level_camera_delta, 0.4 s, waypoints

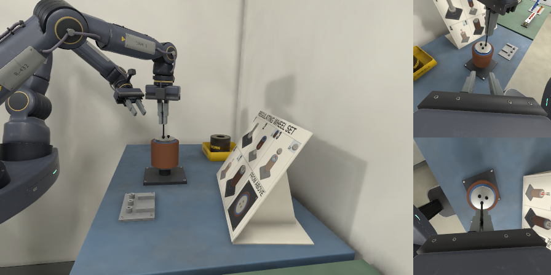R -145 147 867, 0 100 0, 100 0 -6, 4. L -266 140 1009, 56 61 -55, -70 0 -71, 30. Base. Camera 363, 1 23 97, 100 -4 0

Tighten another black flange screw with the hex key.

R501494501500480500496 L500500500500500500500
